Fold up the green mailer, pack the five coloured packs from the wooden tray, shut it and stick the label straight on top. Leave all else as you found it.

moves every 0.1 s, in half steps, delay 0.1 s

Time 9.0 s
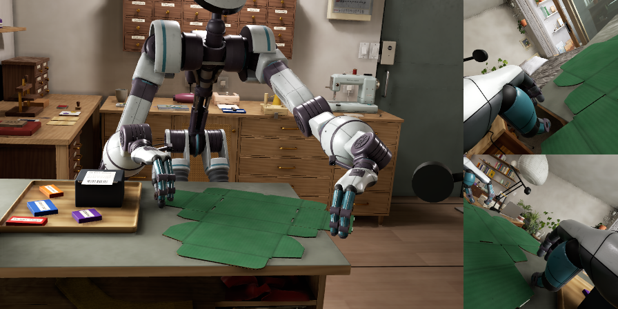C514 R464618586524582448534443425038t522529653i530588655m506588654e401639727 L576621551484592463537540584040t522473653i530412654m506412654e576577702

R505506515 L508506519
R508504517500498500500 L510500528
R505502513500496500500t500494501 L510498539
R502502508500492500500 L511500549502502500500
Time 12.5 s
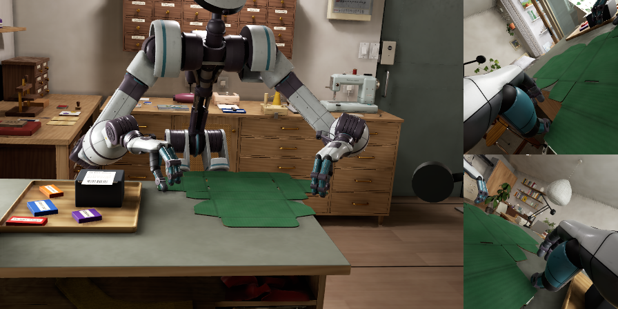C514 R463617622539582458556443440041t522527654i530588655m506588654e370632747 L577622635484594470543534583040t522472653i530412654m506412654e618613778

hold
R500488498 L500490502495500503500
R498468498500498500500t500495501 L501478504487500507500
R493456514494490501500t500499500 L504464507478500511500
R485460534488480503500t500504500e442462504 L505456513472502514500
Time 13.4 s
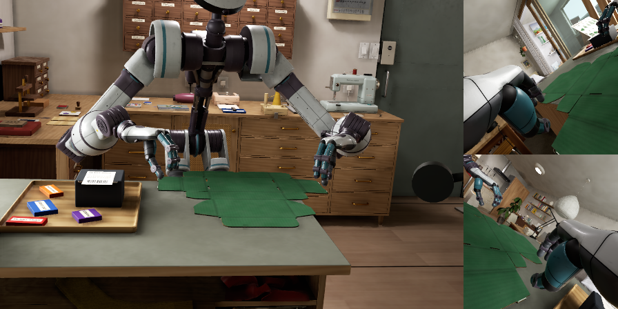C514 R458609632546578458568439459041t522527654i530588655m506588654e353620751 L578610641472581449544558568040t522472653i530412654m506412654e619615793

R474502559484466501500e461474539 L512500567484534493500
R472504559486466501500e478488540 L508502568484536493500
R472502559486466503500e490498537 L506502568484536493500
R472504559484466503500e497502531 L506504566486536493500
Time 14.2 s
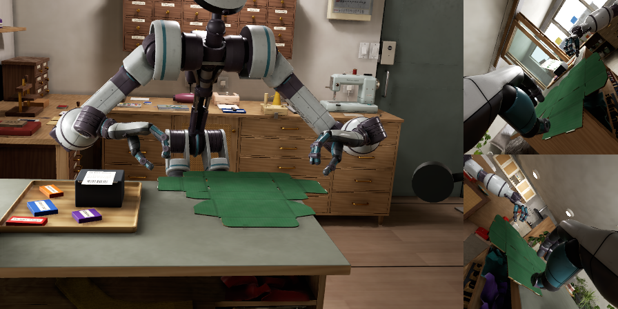C514 R449609655560572464578438506041t522527654i530588655m506588654e347618764 L581610668456572447573563525040t522472653i530412654m506412654e619616807

R496502511 L506500540493524495500
R499502504500496502500 L504502526495516497500
L503502514
hold
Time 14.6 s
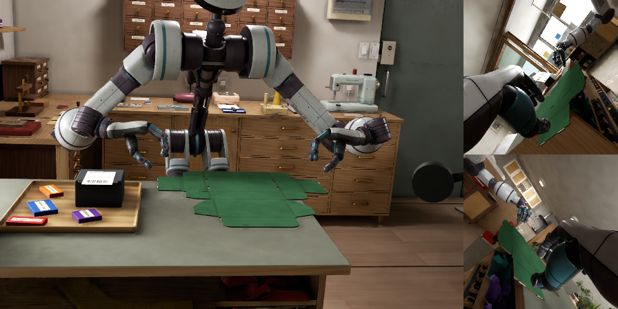C514 R448609657561571466578438511041t522527654i530588655m506588654e347617764 L582610676451571450578562511040t522472653i530412654m506412654e620616808

hold
L500500500500502500500
hold
hold
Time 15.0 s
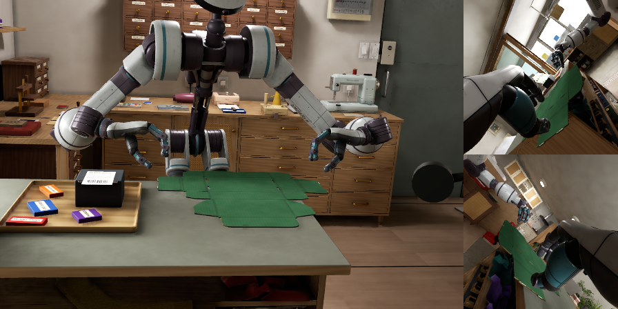C514 R448609657561572466578438511041t522527654i530588655m506588654e347617764 L582610676450571450578562511040t522472653i530412654m506412654e620616808

R502516500502500498500 L498518500502500502500
R504534501503498495500 L498536500503502505500
R508552500505498493500 L496554499502504508500
R512558499506496490500 L495558497502504510500e479520496
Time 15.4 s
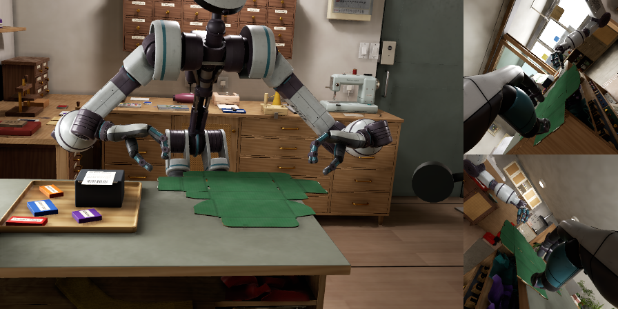C514 R448613658563571468577437511041t522527654i530588655m506588654e350621766 L582614676448571452577564511040t522472653i530412654m506412654e617618808

R519556502506496490500 L485558497502504510500
R528546504504498491500 L476552495504502509500
R538530506503500493500 L464536495502502508500
R544516507 L456518495
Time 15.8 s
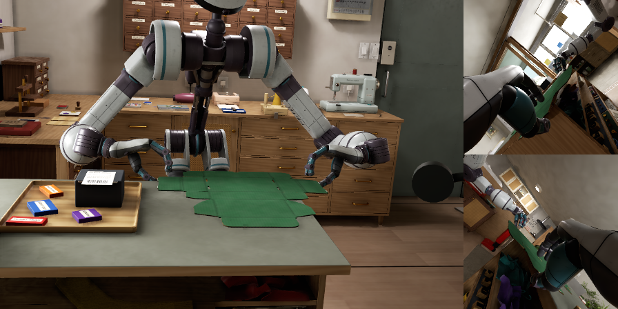C514 R453624658568567471572431510041t522527654i530588655m506588654e357627768 L578626675442567454572569510040t522472653i530412654m506412654e612623807

R542508505499500504500 L456506497501500496500
R536506505499500513500 L462502496502500489500
R523502503499500515500e479482478 L475500497501500487500
R513502501499500513500e477480480 L484500499501500487500
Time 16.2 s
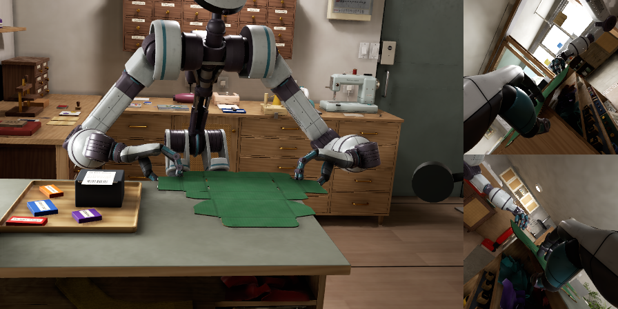C514 R462626659565570471575435510041t522527654i530588655m506588654e356626765 L570627674444570455575566510040t522472653i530412654m506412654e611624806

R504496501496500521500 L492496502503500477500
R502490502495500532500 L496490501505500466500
R500486500494500538500 L498488500506500460500e554446493
R502488502494500540500t499501499 L498488498506500460500i501502500
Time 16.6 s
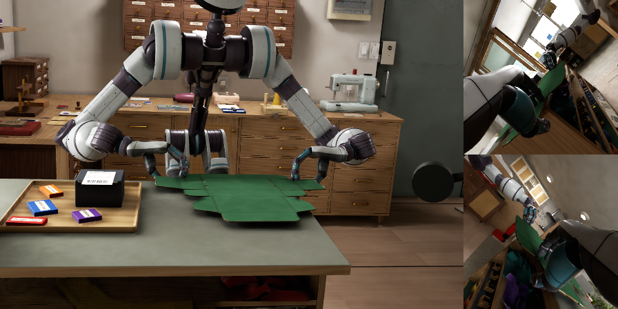C514 R462625659552580469585449511041t522527654i530589655m506588654e347617757 L569626674458580457585551512041t522473653i529410654m506412654e619617805

R504488501494498540500 L500488498506500460500
R504488501494498540500 L498488498506500460500t500497500i500502500m500501500
R504490501494500540500i501498500 L498488498506500460500t500493499i500505499m500502499
R504490501495500542500t498500500i501497500 L496488499506500460500t500489498i500508498m500504499
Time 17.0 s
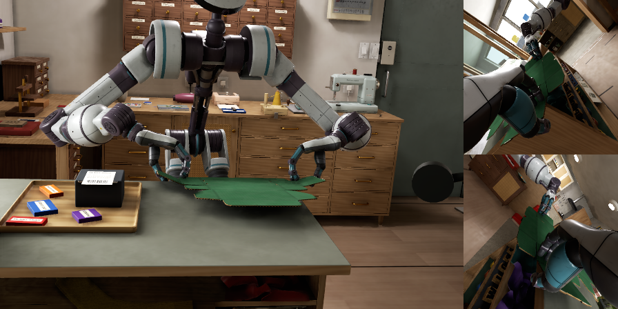C514 R462623660528590466596475513041t523528653i529591655m506588654e342606743 L569624674483590460596525513043t523473653i530407655m506411655e627607800

R506490501495498542500i501496499e514478421 L495490497506500460500i500510498
R506490499495498542500t499502500m500499500e528488420 L495492497506500460500t499495499i500508499m500502500
R510490498497500542500t500506499i500496499m500498499 L495494497507500458500t498499500i500506499
R510490498497500542500t500507499i500496499m500497499 L495494495507502458500t498499500
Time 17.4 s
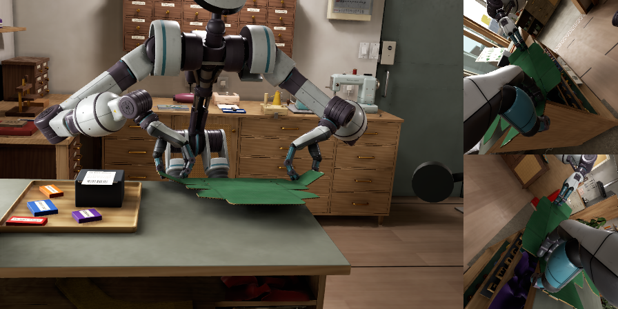C514 R462621660501592462599504514039t522528653i530587654m506588654e346602727 L569621675508593463599497514035t524467652i529409654m506414654e631601791

R512490499494500540500t499498500i500501500m500501500 L493496495507502458500t498497500i501506500m500501500
R512490499496500538500t498495501i500503501 L491498498508500461500i501505500
R508492500497500525500t499495501 L494500499505500474500t499498500
Lt500499500i500501500
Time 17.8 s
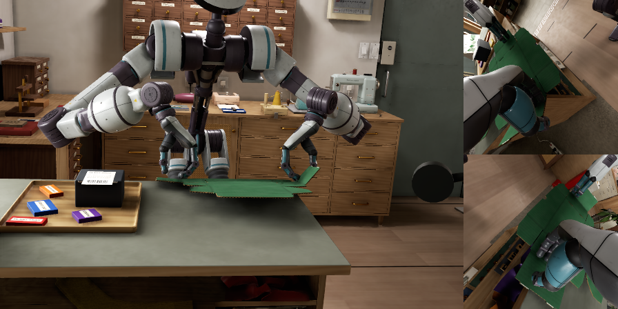C514 R463619659477588459594531513039t521528653i530588654m506588654e356602713 L568620674533588467594470514034t522468653i530413654m506414654e630599781

R500500502 Lt499500500m500500501
Li500499500
Lt500501500m500499500
hold
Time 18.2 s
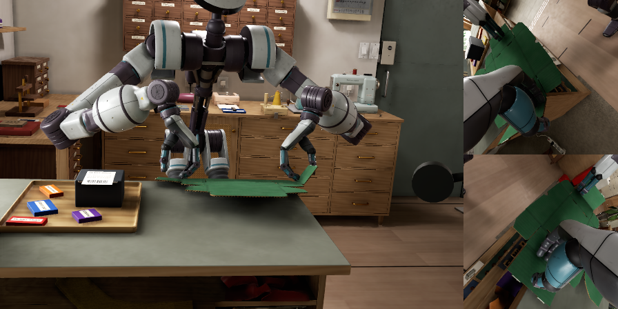C514 R463619660475588459594533513040t521528653i530588655m506588654e356602712 L568619674535588466594468513036t521470653i530412654m506414654e630599780

hold
R502500500 Li500499500
Lt499500500
hold
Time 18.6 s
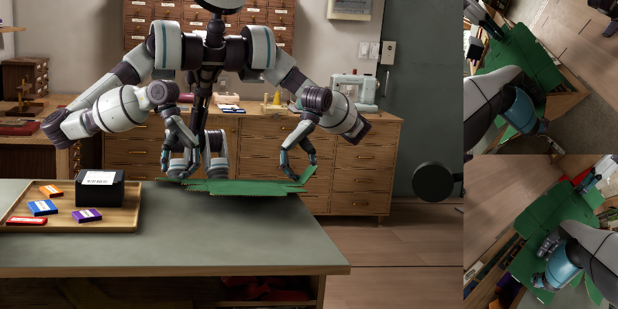C514 R463619660475588459594533513040t521528653i530588655m506588654e356602712 L568620674535588467594468513038t522471653i530412654m506413654e630599780

hold
R502498491 L500498490
R504494481 L502496479
R507494468 L505494466
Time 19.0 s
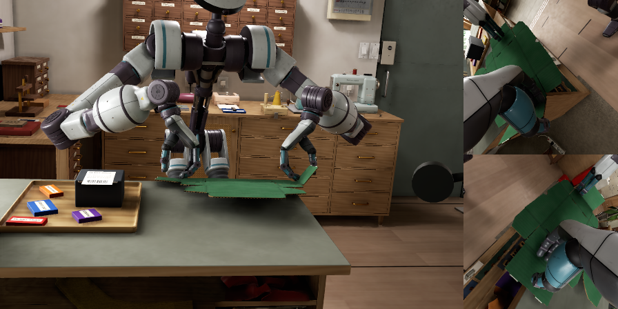C514 R463619658475588459594533513040t521528653i530588655m506588654e357602711 L568619673535588467594468513039t521472653i530412654m506413654e630599778

R507496458 L506496460t500499500
R508498451 L508498453
R509500449 L510500453t501498500
R512500450 L512504450
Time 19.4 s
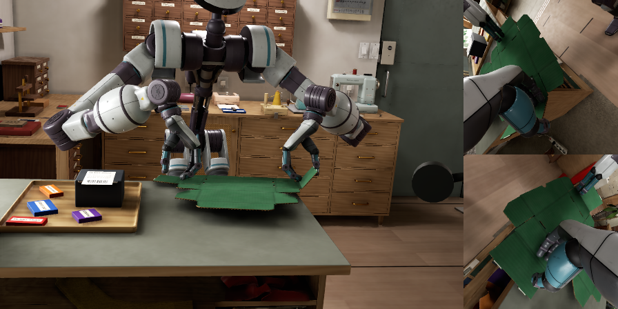C514 R465618649475588459594533513040t521528653i530588655m506588654e361602707 L570618664534588467594468513040t520473653i530412654m506413654e627599771

R510500453 L512504452
R506500462 L510506461
R504502472 L507506474
R503500487 L503504487
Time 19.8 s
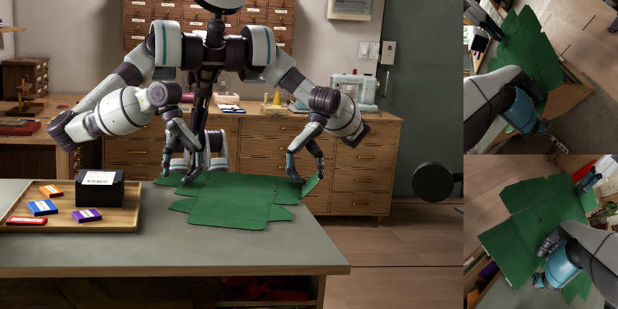C514 R466618641475588459594533513040t521528653i530588655m506588654e365602703 L572618656534588467594468513039t521472653i530412654m506413654e625599766

L501504494
hold
hold
hold
hold
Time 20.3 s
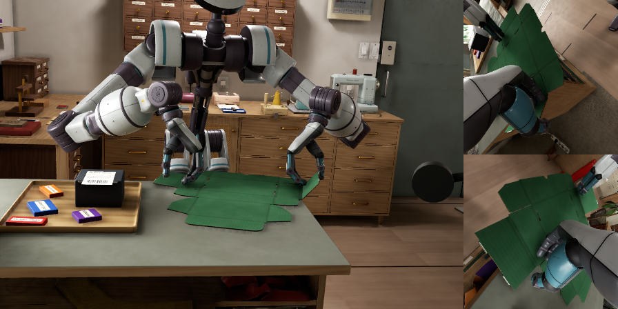C514 R467618640475588459594533513040t521528653i530588655m506588654e365602703 L572618655534588467594468513039t521472653i530412654m506413654e625599765

R483488497501500494500 L515492501501500504500
R466476495501500487500 L531478503500500508500t500499500
R452464494502500481500e450484535 L544464507497500515500
R448458495504500479500 L549456510496500521500
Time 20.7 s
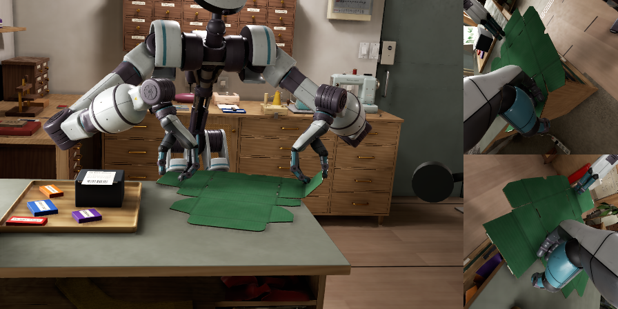C514 R461614640482590460596525513040t521528653i530588655m506588654e359600707 L576614656529590467596474513039t521472653i530411654m506413654e628597768

R447446493505500474500 L553446509495498526500
R456440487506500472500 L549442508496498528500t500501500m500499501
R501442475513506477500 L527450511500492527500
R549448461523512485500 L501464514506482527500i500501500
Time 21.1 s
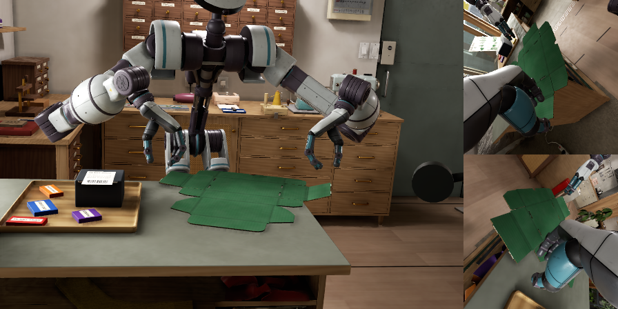C514 R455602638498593464599507513040t521528653i530588655m506588654e352596712 L584603658512593465598493516040t521472653i530411654m506412655e631595775

R589458448531516493500 L481482518509476525500
R602470443534516497500 L474498522511472522500
R606480449533514499500 L469502525512472520500
R603486457528514498500 L465500528513472522500
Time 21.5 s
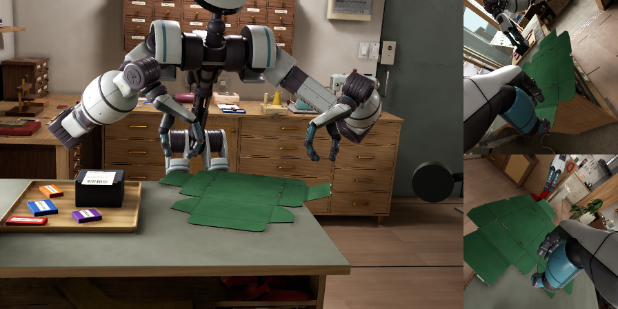C514 R474596628499599487600501503040t521528653i530588655m506588654e375597691 L579601663503596474594506534040t521472653i530412654m506412655e631597779

R602500470522512497500 L463498526511472522500e490524529
R600516481516508497500 L465502526510470520500
R594532492 L462506524508470519500
R588544500502502498500 L458508523508468519500
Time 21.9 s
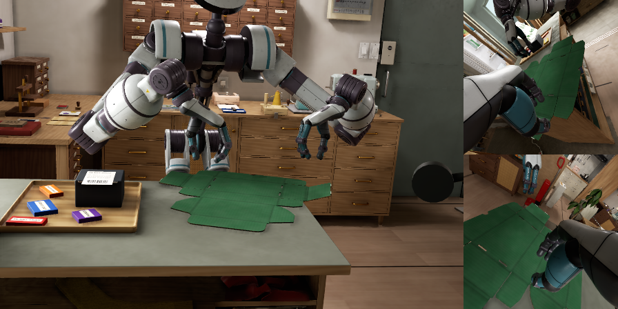C514 R495598623500600500600500497040t521528653i530588655m506588654e394598682 L571601668494598481583515554040t521472653i530412654m506412655e630601785

R584550502 L451510521508468517500
R584550500 L446510516505466515500
R582548501 L441514511503466512500
R576546500 L436518506500464510500
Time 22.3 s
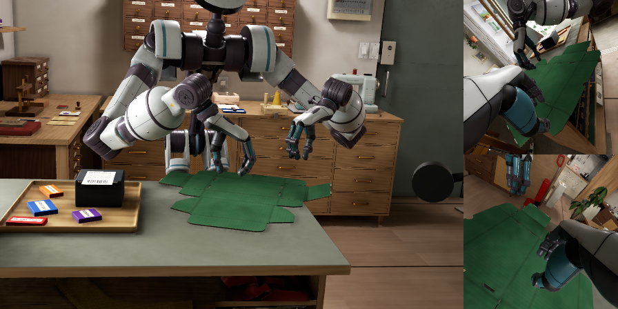C514 R512607624500600501600500497040t521528653i530588655m506588654e406602681 L560604672488598483565520573040t521472653i530412654m506412655e626607790

R558538502 L431520501499464506500
R539528500497500497500 L425522496498464502500
R518514500 L421522493496464501500e434564477
L421522493496462499500e422572472
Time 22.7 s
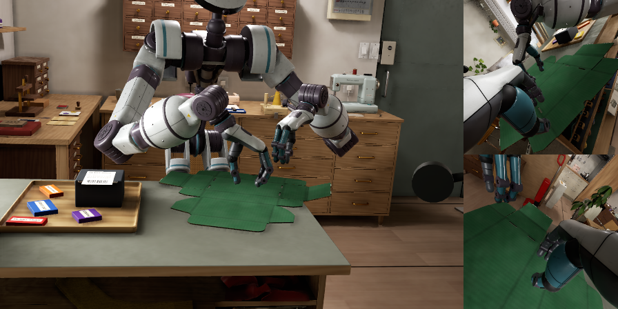C514 R521613624501600500600499497040t521528653i530588655m506588654e412605681 L546608671489597480544523587040t521472653i530412654m506412655e617617788

L421522494496462499500
L423522496496462499500
L427520495496466501500
L434520496498470500500
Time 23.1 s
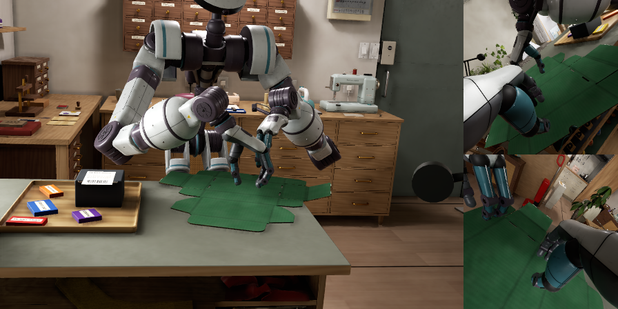C514 R521613624502600500600498497040t521528653i530588655m506588654e412605681 L531612670494597475519525595040t521472653i530412654m506412655e599631782

L450516496500476498500
L467512497500484498500
L483506497500492498500
hold
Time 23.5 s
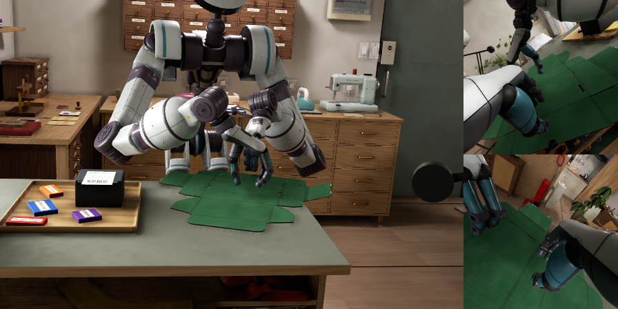C514 R521613624502600500600498497040t521528653i530588655m506588654e412605681 L523615669498597474507526596040t521472653i530412654m506412655e588636778

hold
hold
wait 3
R498500500
hold
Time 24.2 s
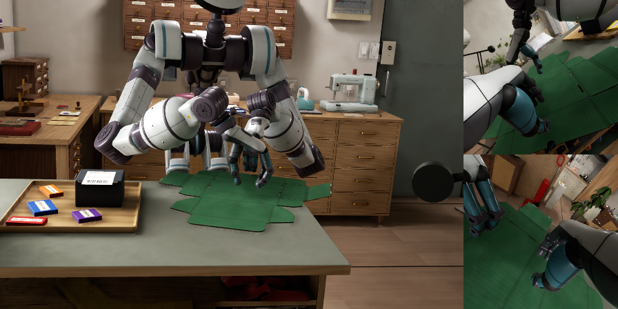C514 R521613624502600500600498497040t521528653i530588655m506588654e412605681 L523615669498597474507526596040t521472653i530412654m506412655e588636778

hold
hold
R490482500
R478462503
R461442508500502498500
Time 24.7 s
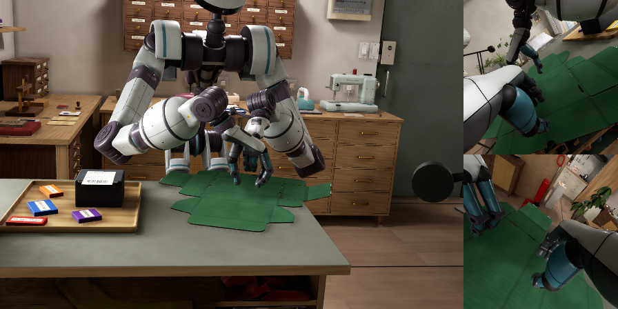C514 R520611624502600500600498497040t521528653i530588655m506588654e410604681 L523615669498597474507526596040t521472653i530412654m506412655e588636778

R445438520499502496500 L500500498
R422452535494504489500 L508500490502506500500
R405472551488508482500 L516498478505512497500
R395486562487510478500e380542587 L529496463509520496500
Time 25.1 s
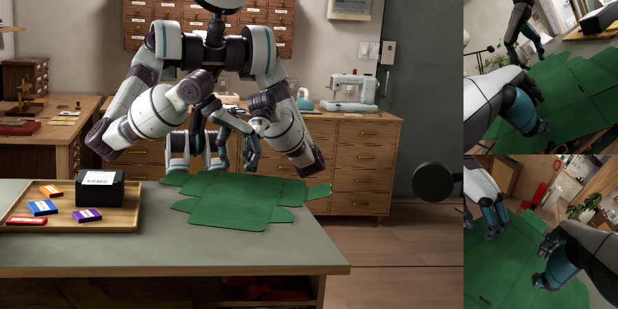C514 R507600629507600496600493494040t521528653i530588655m506588654e395605687 L524615668498597476510525596040t521472653i530412654m506412655e590635776

R395486563487508478500e382538597 L537494451511526496500
R397490561487508478500 L544494446514530497500
R398492561487508478500 L545494443516530497500
R408496557490508480500e381500612 L540492448514528497500
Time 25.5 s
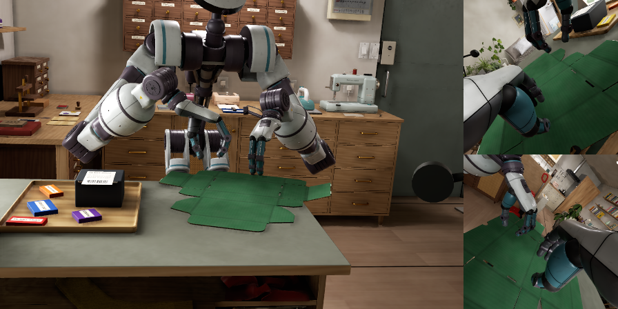C514 R487597641522596484597476489040t521528653i530588655m506588654e370611708 L531614659497599485528516595040t521472653i530412654m506412655e599625766

R421500552490508480500e397496610 L535492456511524496500
R432504545490508480500e420506613 L532494458509522496500
R444510545490508480500e448524620 L532496460510522498500
R452516543488508480500e484550626 L531498463510520498500
